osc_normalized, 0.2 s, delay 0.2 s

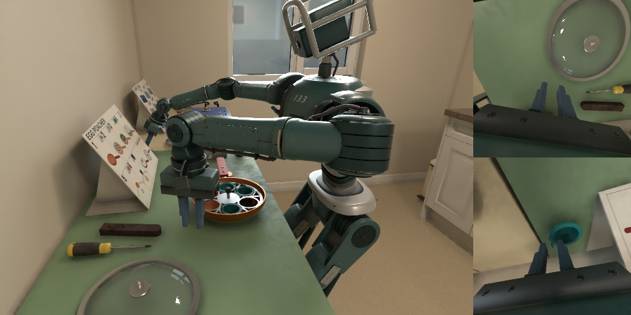R 664 -469 49, 47 0 -88, 0 100 0, 20. L 441 329 147, 0 0 -100, 93 -36 0, 21. Base. Camera 420 859 514, -13 -91 -38, -99 14 0

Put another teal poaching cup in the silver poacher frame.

[0.001, 0.004, -0.006, 0.000, 0.000, 0.000, 0.63, 0.000, 0.000, 0.000, 0.000, 0.000, 0.000, 0.62, 0.000, 0.000, 0.000]
